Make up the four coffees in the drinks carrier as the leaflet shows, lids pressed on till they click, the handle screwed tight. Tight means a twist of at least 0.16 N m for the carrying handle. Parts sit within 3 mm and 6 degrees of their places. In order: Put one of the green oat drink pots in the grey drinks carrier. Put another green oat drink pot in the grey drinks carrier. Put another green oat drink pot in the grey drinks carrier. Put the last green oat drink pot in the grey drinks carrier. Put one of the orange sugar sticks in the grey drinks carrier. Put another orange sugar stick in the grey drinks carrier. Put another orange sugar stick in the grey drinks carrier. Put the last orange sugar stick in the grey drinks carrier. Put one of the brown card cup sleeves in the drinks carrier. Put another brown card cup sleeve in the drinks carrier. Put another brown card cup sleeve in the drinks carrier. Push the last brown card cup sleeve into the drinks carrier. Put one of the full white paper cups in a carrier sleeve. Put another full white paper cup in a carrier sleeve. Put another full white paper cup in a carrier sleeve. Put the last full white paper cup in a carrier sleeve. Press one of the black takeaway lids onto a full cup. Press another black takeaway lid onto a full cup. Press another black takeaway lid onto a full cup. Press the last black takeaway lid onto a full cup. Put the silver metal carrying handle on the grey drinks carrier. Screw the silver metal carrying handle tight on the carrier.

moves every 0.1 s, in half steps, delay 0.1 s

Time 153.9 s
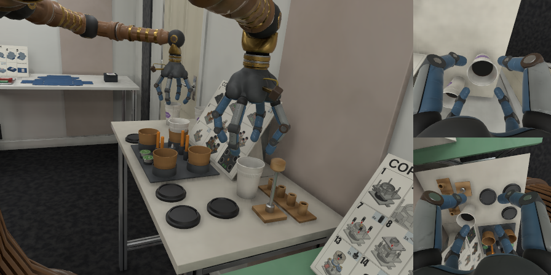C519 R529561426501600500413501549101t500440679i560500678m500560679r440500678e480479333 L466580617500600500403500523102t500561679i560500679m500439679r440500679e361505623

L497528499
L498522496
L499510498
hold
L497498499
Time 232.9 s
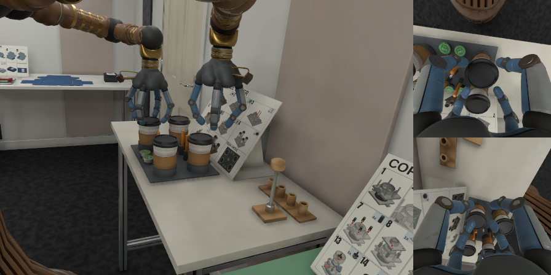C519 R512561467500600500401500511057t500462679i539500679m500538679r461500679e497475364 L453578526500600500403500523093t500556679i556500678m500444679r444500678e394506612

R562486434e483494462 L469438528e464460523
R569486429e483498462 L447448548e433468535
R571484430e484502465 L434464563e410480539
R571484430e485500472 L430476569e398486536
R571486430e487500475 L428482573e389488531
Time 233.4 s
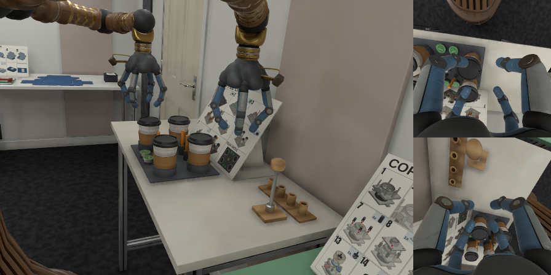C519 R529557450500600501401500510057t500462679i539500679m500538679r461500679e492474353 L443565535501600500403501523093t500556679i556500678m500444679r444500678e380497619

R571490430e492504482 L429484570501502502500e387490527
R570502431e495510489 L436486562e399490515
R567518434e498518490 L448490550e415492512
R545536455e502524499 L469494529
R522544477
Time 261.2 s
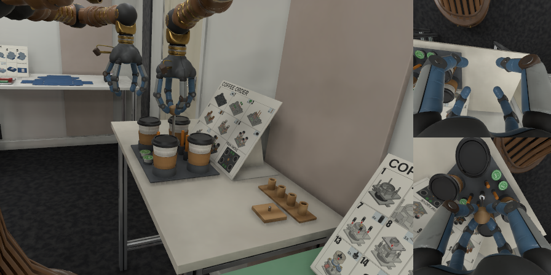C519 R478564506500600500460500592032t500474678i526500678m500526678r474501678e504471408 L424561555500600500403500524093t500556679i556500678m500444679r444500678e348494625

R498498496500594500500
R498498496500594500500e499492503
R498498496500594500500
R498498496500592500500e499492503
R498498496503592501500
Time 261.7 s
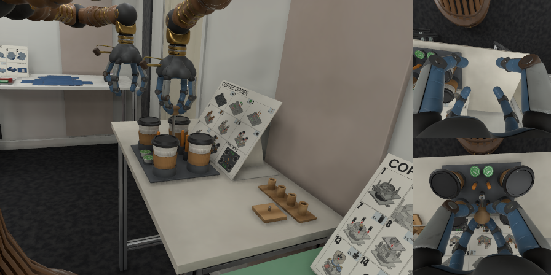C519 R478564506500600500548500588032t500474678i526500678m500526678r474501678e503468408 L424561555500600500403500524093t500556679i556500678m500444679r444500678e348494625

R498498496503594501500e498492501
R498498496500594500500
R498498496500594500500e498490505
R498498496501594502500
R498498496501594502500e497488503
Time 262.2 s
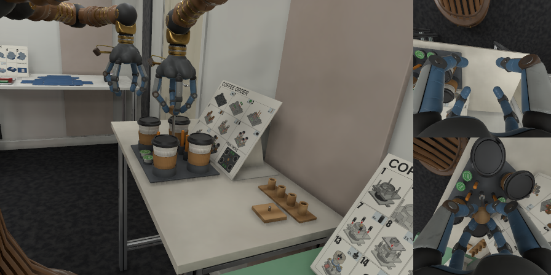C519 R478564506500600500599500517032t500474678i526500678m500526678r474501678e503465409 L424561555500600500403500524093t500556679i556500678m500444679r444500678e348494625

R498498496500594500500
R497498497500594500500
R498498496502594499500e497488503
R498498496502574499500
R498498496500536500500
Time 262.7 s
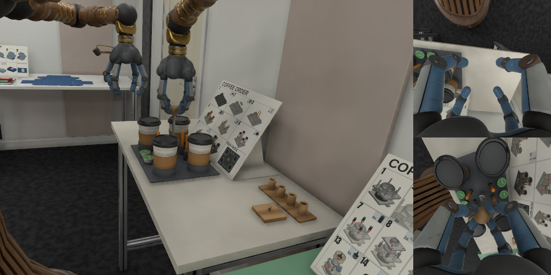C519 R478564506500600500575500434032t500474678i526500678m500526678r474500678e502461410 L424561555500600500403500524093t500556679i556500678m500444679r444500678e348494625

Ri487501494m499489495r512497494
Rt500507497i489502495m499491496r509497496
Rt500505498i492502496m499493497r507497497
Rt500503499i495501498m500496498r504499498
Rt500501500i499500500m500499500r501500500
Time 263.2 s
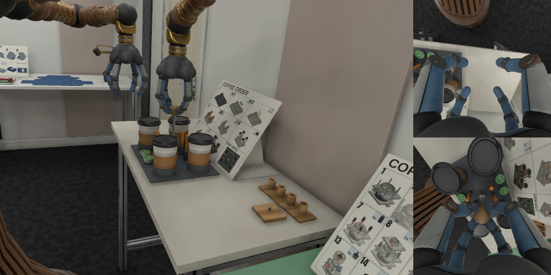C519 R478564506500600500569500427033t500474678i526500678m500526678r474500678e502461410 L424561555500600500403500524093t500556679i556500678m500444679r444500678e348494625

Rt500499500i501500500m500501500r499500500
Ri501500500m500501500r499500500
Rt500498499i502500499m500502499r498500499
Rt500497499i502500499m500503499r497500499
Rt500497500i503500500m500503500r497500500
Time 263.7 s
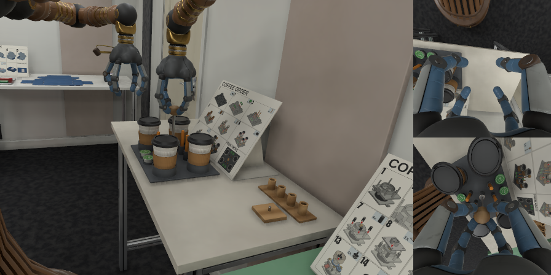C519 R478564506500600500569500428037t500471678i529500678m500528678r472500678e502461410 L424561555500600500403500524093t500556679i556500678m500444679r444500678e348494625

Ri503500500
R497498497500482500500t500498501m500502501r498500501
R498498496500446500500i502500500m500502501r498500501e503510501
R499498498500416500500m500502501
R499498498500406500500e504516498
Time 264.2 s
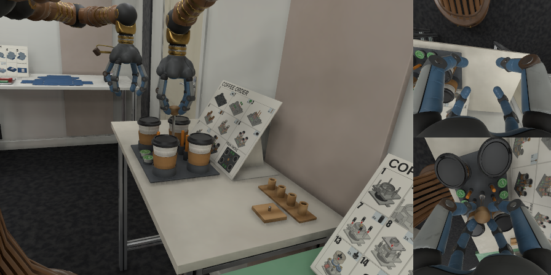C519 R478563506500600500586500450044t500468679i532500678m500531678r469500679e502461410 L424561555500600500403500524093t500556679i556500678m500444679r444500678e348494625

R498500496500408500500r499500500
R498498496500408500500e504516498
R498498496500406500500
R499500498502406499500e503516501
R499500498500408500500
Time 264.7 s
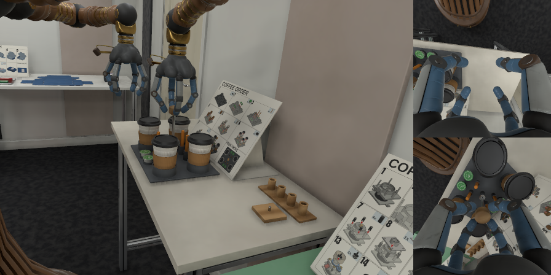C519 R477563506500600500593500537045t500468679i533500678m500532679r468500679e503465409 L424561555500600500403500524093t500556679i556500678m500444679r444500678e348494625

R498498496499408498500e502512504
R498498496500406500500
R498498496500406500500e502512499
R499500498500408500500
R499500498499406498500e502510504
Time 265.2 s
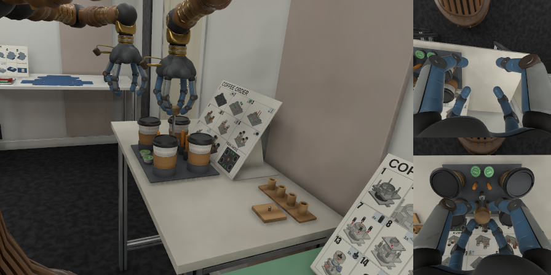C519 R477563506500600500528500596045t500468679i533500678m500532679r468500679e503469408 L424561554500600500403500524093t500556679i556500678m500444679r444500678e348494625

R499498498499406498500
R498498496500408500500e502508499
R498500496500408500500
R498498496500406500500e502508499
R498498496500406500500
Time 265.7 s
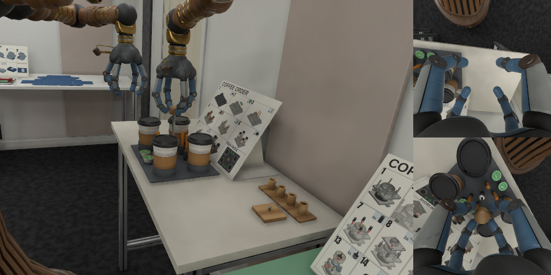C519 R477564506500600500442500581045t500468679i533500678m500532679r468500679e504471407 L424561555500600500403500524093t500556679i556500678m500444679r444500678e348494625

R499500498501408497500e502510499
R499500498502408499500
R498498496500406500500e501508502
R498498496499406498500
R499498498499406498500e501508506
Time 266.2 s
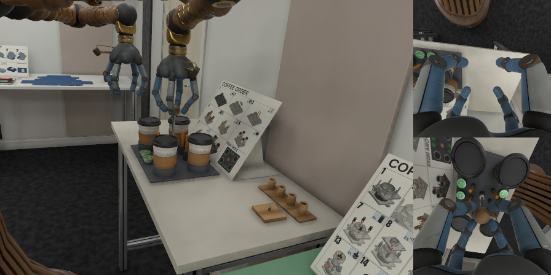C519 R478564506500600500400500504045t500468679i533500678m500532679r468500679e504473407 L424561554500600500403500524093t500556679i556500678m500444679r444500678e348494625

R499498498500408500500
R498498496500408500500e501510502
R498500496502406499500e500504500
R498500496502406499500
R498498496500408500500e501510502
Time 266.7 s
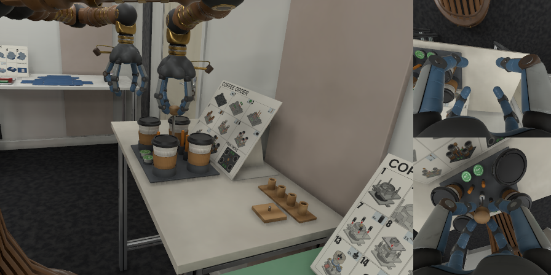C519 R478564506500600500435500424045t500468679i533500678m500532679r468500679e504475407 L424561554500600500403500524093t500556679i556500678m500444679r444500678e348494625

R498498496499408498500
R499498498499428498500e501504502
R498500496500466500500
hold
hold
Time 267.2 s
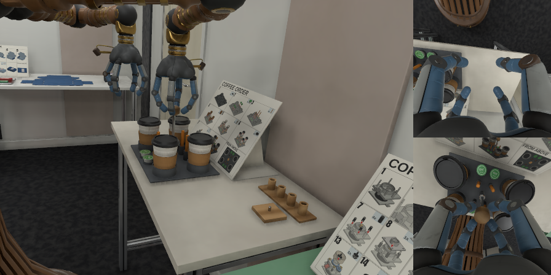C519 R477564506500600500490500400045t500468679i533500678m500532679r468500679e504476407 L424561555500600500403500524093t500556679i556500678m500444679r444500678e348494625

hold
R499498498t500505500i496500500m500495500r505500500
hold
Rt500505500i496500500m500495500r505500500
Rt500503500i496500500m500497500r504500500
Rt500504498i496500498m500496498r504500498
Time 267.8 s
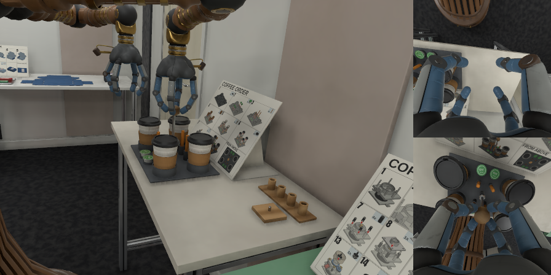C519 R477564506500600500489500401036t500473679i529500679m500528679r472500679e504476407 L424561555500600500403500524093t500556679i556500678m500444679r444500678e348494625

Rt500507496i491500496m500490495r509500495
R498498496500522500500t500507496m500489495r510500495
R498498496500560500500m500491496r508500496e500498504
R498498496500586500500t500508496i490500495m500489495r510500495
R498498496502594499500t500509495i489500494m500488493r512500494e500498500
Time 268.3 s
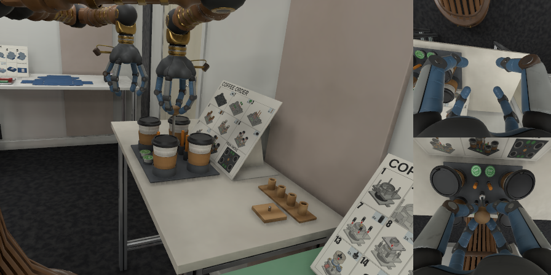C519 R477564506500600500460500408033t500474678i527500678m500526678r474500678e504476407 L424561555500600500403500524093t500556679i556500678m500444679r444500678e348494625

R498498496502594499500e499494503
R498496496501594502500i488500494m500487493r512499494e499494503
R498496496501594502500t500510495m500487494
R498496496500594500500r513500494e500494500
R498496496500594500500
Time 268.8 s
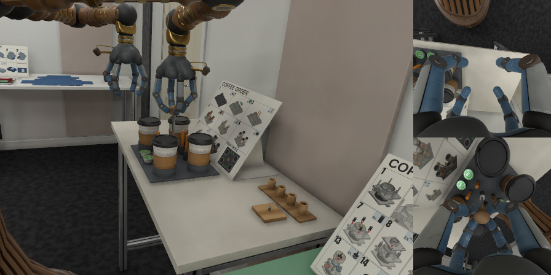C519 R477564506500600500403500475032t500474678i526500677m500525677r474500678e504475407 L424561555500600500403500524093t500556679i556500678m500444679r444500678e348494625

R498496496500592500500e499494507
R498496496500592500500
R498496496500594500500e500494500
R498496496501594502500e498492505
R498496496501594502500
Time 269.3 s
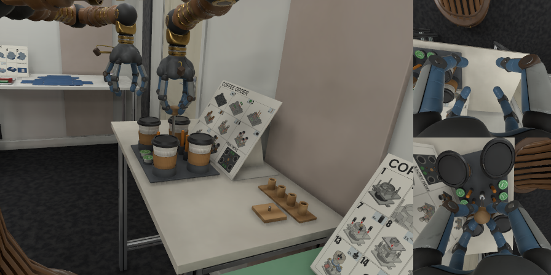C519 R478564507500600500421500561032t500474678i526500677m500526678r474500678e504473407 L424561555500600500403500524093t500556679i556500678m500444679r444500678e348494625

R498496496500594500500e500494500
R498496495500594500500
R498496496500594500500e499490503
R498496496501594502500
R498496496500592500500e499492503
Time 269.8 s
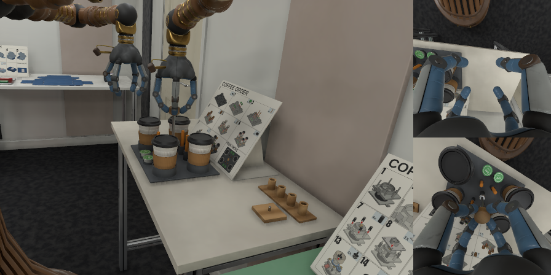C519 R478564506500600500500500600032t500474678i526500677m500526678r475501678e504470408 L424561555500600500403500524093t500556679i556500678m500444679r444500678e348494625

R498496496500592500500
R497496497500594500500i488500494m499486493r513498493e499490503
R497496497503594501500
R497496497502594499500e498490505
R498496496500594500500e497486508
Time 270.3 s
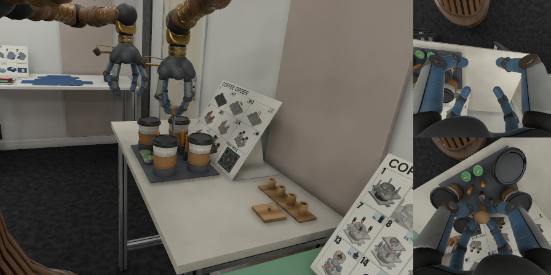C519 R478564506500600500578499562032t500474678i526500677m500526678r475500678e503468408 L424561554500600500403500524093t500556679i556500678m500444679r444500678e348494625

R498496496501594502500
R498496496501594502500e498492501
R498496496500594500500
R498496496502592499500e497488503
R498496496502592499500
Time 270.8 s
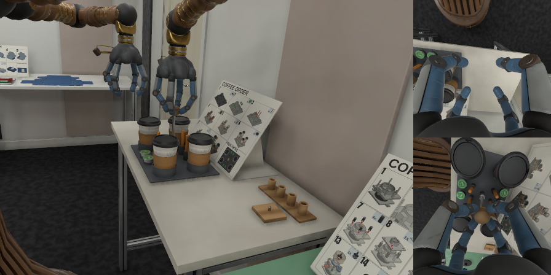C519 R478564506500600500597500476032t500474678i526500677m500526678r475500677e502464409 L424561555500600500403500524093t500556679i556500678m500444679r444500678e348494625

R498496496500594500500e497490508
R498496496500570500500
R498496496500530500500
hold
hold
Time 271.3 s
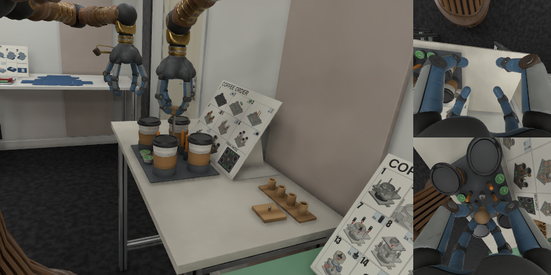C519 R478564506500600500568500426032t500474678i526500677m500526678r475500677e502462410 L424561555500600500403500524093t500556679i556500678m500444679r444500678e348494625

hold
hold
R497496497
R497494497
hold
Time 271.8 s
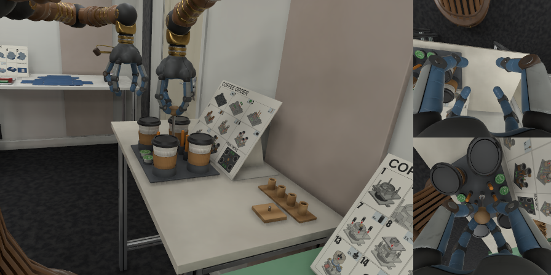C519 R477564506500600500568499427032t500474678i526500677m500526678r475500677e502462410 L424561555500600500403500524093t500556679i556500678m500444679r444500678e348494625

hold
Rt500507497i492500496m500490495r509500496
Rt500502499i497500499m500497499r503500499
Rt500499500i501500500m500501500r499500500
Rt500499500i501500500m500501500r499500500
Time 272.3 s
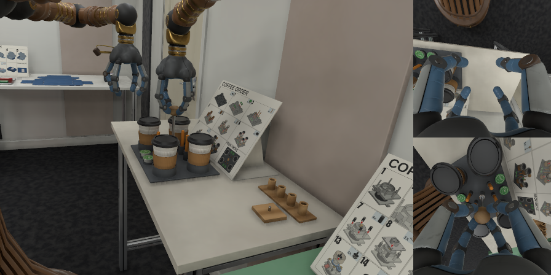C519 R477564506500600500568499427034t500473678i527500678m500527678r474500678e502462410 L424561555500600500403500524093t500556679i556500678m500444679r444500678e348494625

Rt500498499i501500499m500501499r498500499
Rt500497499i502500499m500502499r497500499
Rt500497500r497500500
hold
R500500496502490499500t500499501i501500501m500502501r498500501
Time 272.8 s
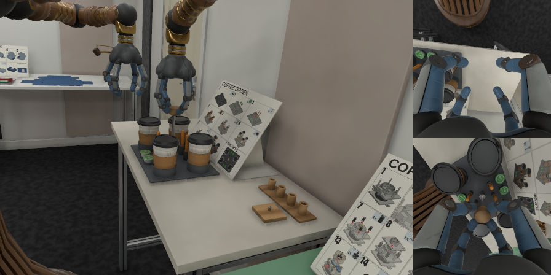C519 R477563506500600500568500427040t500470678i530500677m500529677r471500677e502461410 L424561555500600500403500524093t500556679i556500678m500444679r444500678e348494625

R498500496502456499500t500498501i501500501m500503501r497500501e501504497
R498498496500422500500i502500501
R498498496500408500500r498500501e504516498
R499500498500406500500i501500501
R501500497500406500500e504516498
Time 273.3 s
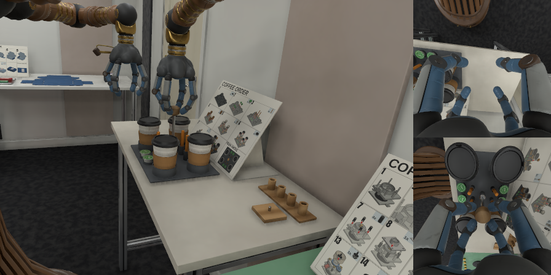C519 R477564506500600500598500478045t500468679i532500678m500532678r468500679e502463409 L424561555500600500403500524093t500556679i556500678m500444679r444500678e348494625

R501498497500408500500
R498498496499408498500e503518503
R498498496499406498500e503512501
R498498496500406500500
R498498496500406500500e502512499
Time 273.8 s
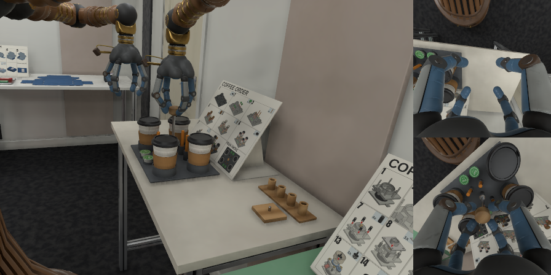C519 R477563506500600500577500563045t500468679i532500679m500532678r468500679e503467408 L424561554500600500403500524093t500556679i556500678m500444679r444500678e348494625

R499500498500406500500
R497500499499406498500e502514505
R499498498499408498500
R499498498500408500500e502510499
R498500496500406500500
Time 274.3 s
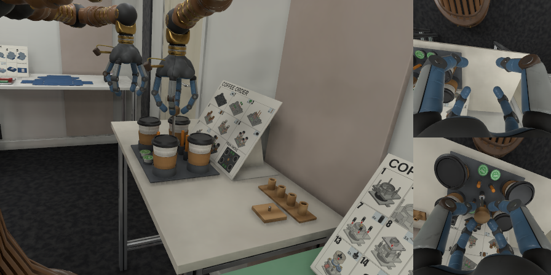C519 R477563506500600500498500600045t500468679i532500679m500532678r468500679e504470408 L424561555500600500403500524093t500556679i556500678m500444679r444500678e348494625

R498498496499406498500e502508499
R498498496499406498500
R498500496500406500500e501506502
R498500496500408500500
R499498498500408500500
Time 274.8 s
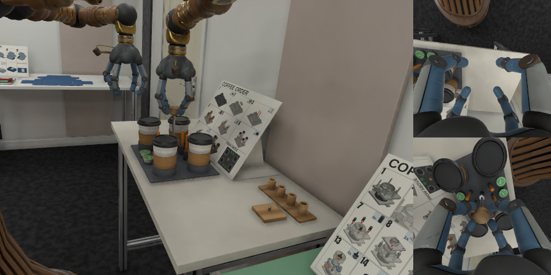C519 R477564506500600500420500560045t500468679i532500679m500532678r468500679e504472407 L424561555500600500403500524093t500556679i556500678m500444679r444500678e348494625

R497498497500406500500e502510499
R498498496501406497500
R498498496501406497500e500506504
R499498498500406500500
R499498498500408500500e501508502
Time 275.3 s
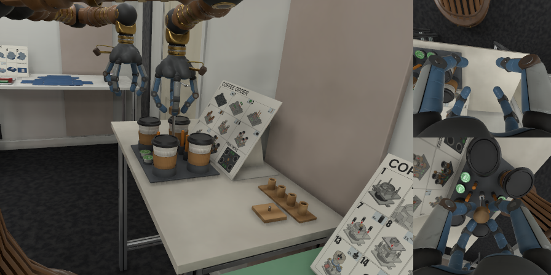C519 R477563506500600500404500473045t500468679i532500679m500532678r468500679e504474407 L424561554500600500403500524093t500556679i556500678m500444679r444500678e348494625

R498500496500408500500
R498500496500406500500e501508502
R499500498500406500500
R499498498501406497500e500504504
R498498496502418499500
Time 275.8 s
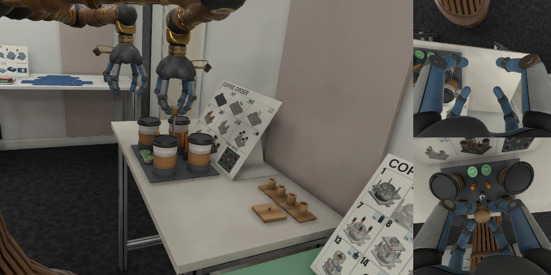C519 R477564506500600500462500408045t500468679i532500679m500532678r468500679e504476407 L424561555500600500403500524093t500556679i556500678m500444679r444500678e348494625

R498498496500456500500
R500498496500488500500
hold
hold
hold
hold
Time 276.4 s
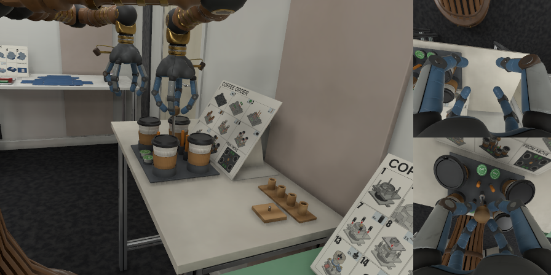C519 R477563506500600500490500400045t500468679i532500679m500532678r468500679e504477406 L424561555500600500403500524093t500556679i556500678m500444679r444500678e348494625

R499500498
R499502498
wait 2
Rt500501500i499500500r501500500
Rt500505500i495500500m500496500r505500500
hold
Rt500505500i495500500m500496500r505500500
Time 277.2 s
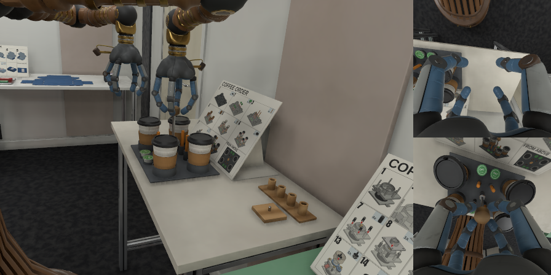C519 R477564506500600500490500400043t500470679i531500679m500532679r469500679e504477407 L424561555500600500403500524093t500556679i556500678m500444679r444500678e348494625

Rt500501500i499500500m500499500r501500500
Rt500504498i494500497m500495498r506500497
Rt500506497i491500495m500492496r509500496
R498498496500528500500t500504498i494500497m500495498r506500497e499496507
R498498496500568500500t500504498i493499497m500495498r506500497
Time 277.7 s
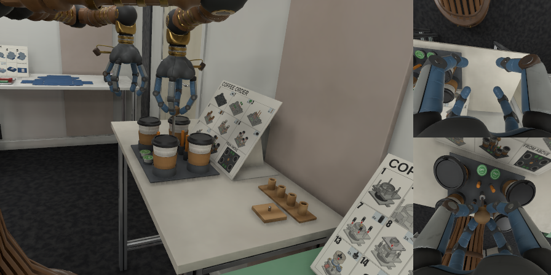C519 R477564506500600500490500400033t500474678i527500678m500527678r474500678e504477407 L424561555500600500403500524093t500556679i556500678m500444679r444500678e348494625

R498498496500590500500t500506497i490500496m500492497r508499496e500496500
R498498496500594500500t500507496i488500494m500491495r510499495
R498498496500594500500t500508496i487500494m499490495r512499495e500498504
R498498496500594500500t500510495i486500493m500488494r513500493
R498496496500594500500e500494500
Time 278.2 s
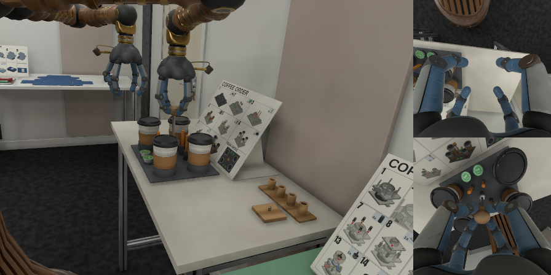C519 R477564506500600500422500437032t500474678i526500678m500526677r475500678e504476407 L424561555500600500403500524093t500556679i556500678m500444679r444500678e348494625

R498496496500594500500
R498496496500594500500e500494500
R498496496502594499500
R498496496500592500500e500496504
R498496496501592502500e499492503
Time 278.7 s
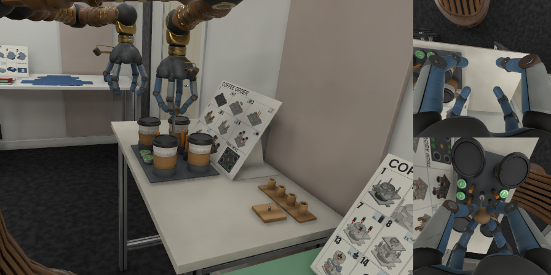C519 R478564506501600500403501523032t500474678i526500678m500525677r475500678e504474407 L424561555500600500403500524093t500556679i556500678m500444679r444500678e348494625

R497496497501594502500
R496496495500594500500e499494503
R498496496500594500500
R497496497500594500500r513498494e500496504
R496496495501594502500e499492503
